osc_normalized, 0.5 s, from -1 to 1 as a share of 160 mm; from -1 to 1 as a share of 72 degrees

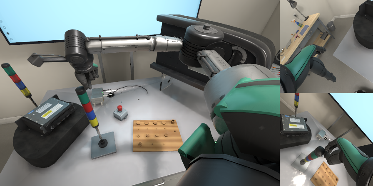R 510 -176 1189, 0 0 -100, 93 -36 0, 0, tips 19 52 116, 22 58 123, 6 53 119, -10 42 56, -22 42 51. L 449 279 1018, -1 0 -100, -82 -57 1, 96, tips 15 12 123, 21 -106 124, 4 -106 125, -13 -107 122, -28 -104 102. Base. Head -42 38. Camera 68 -59 1487, 58 -53 -62, -67 -74 0

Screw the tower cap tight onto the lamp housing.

[-0.008, 0.005, 0.001, -0.001, 0.000, -0.185, 1.00, -0.039, -0.111, 0.062, 0.016, 0.086, 0.042, -0.001, 0.054, 0.030, 0.001, 0.000, 0.008, -0.002, -0.007, 0.005, 0.000, 0.000, 0.000, 0.000, 0.000, 0.000, -1.00, 0.000, 0.000, 0.000, 0.000, 0.000, 0.000, 0.000, 0.000, 0.000, 0.000, 0.000, 0.000, 0.000, 0.000, 0.000, 0.000, 0.000, 0.000, 0.000, 0.000]
